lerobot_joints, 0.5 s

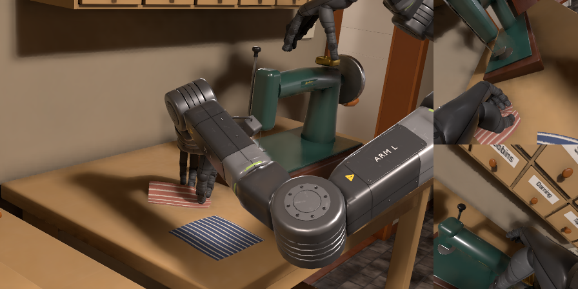R joints 111 16 -69 104 -110 108 -100, 473 1 272, 0 0 -100, 100 0 0, 96, tips 15 -12 123, 21 106 124, 4 106 125, -13 107 122, -28 104 102. L joints 37 55 -17 99 87 -81 -42, 480 316 16, 1 -1 -100, -46 89 -1, 18, tips 17 -31 125, 21 -64 126, 4 -64 126, -13 -63 122, -29 -67 110. Torso joints 190. Camera -183 1167 445, 58 -76 -29, -78 -62 10
{"right_j1.pos": 111.5, "right_j2.pos": 16.4, "right_j3.pos": -69.4, "right_j4.pos": 103.9, "right_j5.pos": -110.2, "right_j6.pos": 107.5, "right_j7.pos": -99.9, "right_grip.pos": 100, "right_thumb_x.pos": 14.9, "right_thumb_y.pos": -12.0, "right_thumb_z.pos": 123.1, "right_index_x.pos": 21.1, "right_index_y.pos": 105.6, "right_index_z.pos": 124.2, "right_middle_x.pos": 3.9, "right_middle_y.pos": 106.3, "right_middle_z.pos": 125.3, "right_ring_x.pos": -12.6, "right_ring_y.pos": 106.7, "right_ring_z.pos": 121.6, "right_little_x.pos": -28.2, "right_little_y.pos": 104.3, "right_little_z.pos": 102.2, "left_j1.pos": 37.3, "left_j2.pos": 55.3, "left_j3.pos": -17.2, "left_j4.pos": 99.1, "left_j5.pos": 86.6, "left_j6.pos": -80.6, "left_j7.pos": -42.3, "left_grip.pos": 19, "left_thumb_x.pos": 16.9, "left_thumb_y.pos": -30.9, "left_thumb_z.pos": 124.7, "left_index_x.pos": 21.2, "left_index_y.pos": -63.8, "left_index_z.pos": 126.0, "left_middle_x.pos": 3.6, "left_middle_y.pos": -64.3, "left_middle_z.pos": 125.9, "left_ring_x.pos": -12.7, "left_ring_y.pos": -62.5, "left_ring_z.pos": 121.6, "left_little_x.pos": -29.1, "left_little_y.pos": -67.0, "left_little_z.pos": 110.4, "t1.pos": 190.0}

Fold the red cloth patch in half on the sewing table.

{"right_j1.pos": 111.6, "right_j2.pos": 16.5, "right_j3.pos": -69.3, "right_j4.pos": 104.1, "right_j5.pos": -110.1, "right_j6.pos": 107.6, "right_j7.pos": -99.9, "right_grip.pos": 100, "right_thumb_x.pos": 14.9, "right_thumb_y.pos": -12.0, "right_thumb_z.pos": 123.1, "right_index_x.pos": 21.1, "right_index_y.pos": 105.6, "right_index_z.pos": 124.3, "right_middle_x.pos": 3.9, "right_middle_y.pos": 106.3, "right_middle_z.pos": 125.3, "right_ring_x.pos": -12.6, "right_ring_y.pos": 106.7, "right_ring_z.pos": 121.6, "right_little_x.pos": -28.2, "right_little_y.pos": 104.3, "right_little_z.pos": 102.2, "left_j1.pos": 38.1, "left_j2.pos": 55.7, "left_j3.pos": -17.1, "left_j4.pos": 99.6, "left_j5.pos": 87.0, "left_j6.pos": -81.6, "left_j7.pos": -41.4, "left_grip.pos": 28, "left_thumb_x.pos": 14.9, "left_thumb_y.pos": -24.3, "left_thumb_z.pos": 124.6, "left_index_x.pos": 21.1, "left_index_y.pos": -69.1, "left_index_z.pos": 125.8, "left_middle_x.pos": 3.6, "left_middle_y.pos": -68.4, "left_middle_z.pos": 125.5, "left_ring_x.pos": -12.6, "left_ring_y.pos": -69.4, "left_ring_z.pos": 121.5, "left_little_x.pos": -27.4, "left_little_y.pos": -70.5, "left_little_z.pos": 109.5, "t1.pos": 189.8}
